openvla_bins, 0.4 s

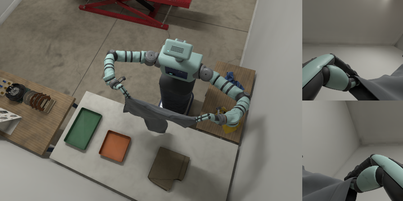R -139 -27 1033, 65 76 -3, 10 -13 -99, 0, tips 13 34 105, 18 41 105, 3 38 105. L 255 105 941, -92 24 32, 39 30 87, 0, tips 13 -37 104, 18 -42 105, 3 -36 104. Base. Camera 1580, -10 -36 -93

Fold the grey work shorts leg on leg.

128 127 127 128 128 128 0 128 128 128 128 128 128 128 128 128 128 127 127 128 128 128 0 128 128 128 128 128 128 128 128 128 128 128 128
